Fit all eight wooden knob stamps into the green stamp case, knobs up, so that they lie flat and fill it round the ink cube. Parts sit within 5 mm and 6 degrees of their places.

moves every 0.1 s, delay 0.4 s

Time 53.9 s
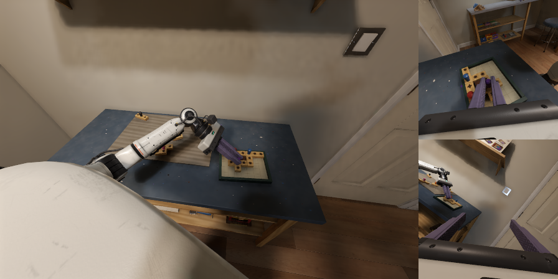C545 R616575231493507600591459509128e556597142 L531623340575559472463502407015e426595308 E533546

hold
hold
L500501500500500500523
hold
hold
L500500500
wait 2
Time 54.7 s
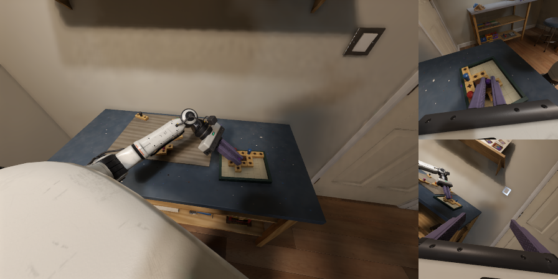C545 R616575231493507600591459509128e556597142 L531624340575559472463502407015e426596308 E533546

L500493500
L500482500
L495477506500497500500
L487480516500490500500e486496498
L482485524500485500500
L480492527500483500500
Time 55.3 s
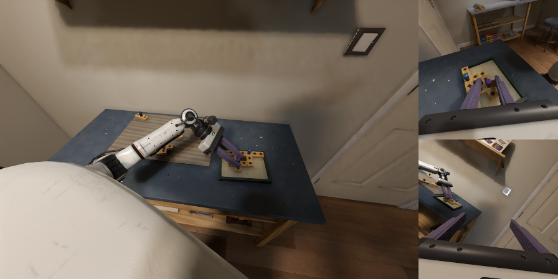C545 R616575231493507600591459509128e556597142 L531623340575559472463502407038e426595308 E533546

L479497528500483500500
L479499528500483500500
L479500528500482500500
L478501529500482500500
L478501529500482499500e487500488
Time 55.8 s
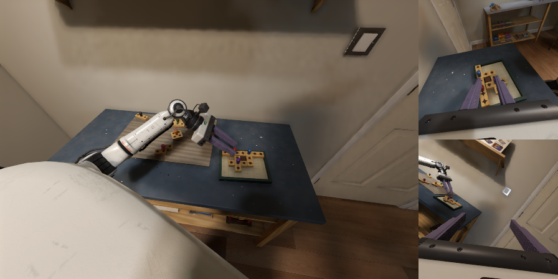C545 R616575231493507600591459509128e556597142 L524614349579560488483502401038e418593307 E533546

L479502528500482500500e489501488
L479502527500482500500
L477501528500482500500
L477501528500482500500
L477502529500482500500
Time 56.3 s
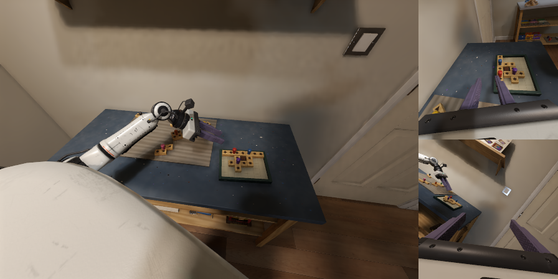C545 R616575231493507600591459509128e556597142 L511614365579559515517502402038e408591301 E533546

L477503528500482500500
L478502528501482500500
L480503524500484501500
L484502520500487500500
L488501516500490500500
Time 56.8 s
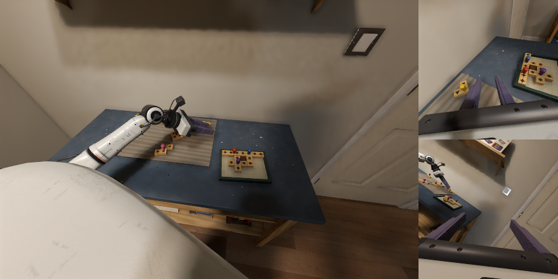C545 R616575231493507600591459509128e556597142 L500615378571559538547501412038e403591296 E533546

L491501511500493500500
L495500506501495500500
L498500502
hold
hold
